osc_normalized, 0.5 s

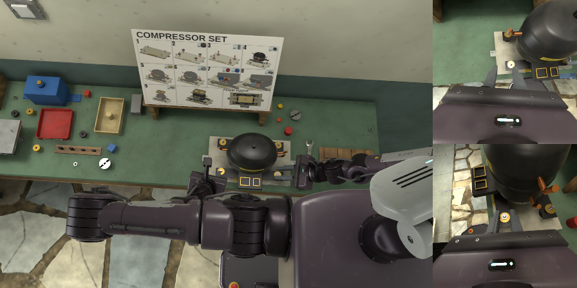R 322 73 59, 10 73 -67, 99 -13 1, 21. L 292 305 130, 56 -10 -82, -17 -98 0, 32. Base. Camera -15 275 1339, 32 2 -95, 5 -100 0

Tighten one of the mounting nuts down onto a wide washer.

[0.005, -0.001, -0.003, 0.000, 0.001, 0.563, 0.61, 0.000, 0.000, 0.000, 0.000, 0.000, 0.000, 0.41, 0.000, 0.000, 0.000]
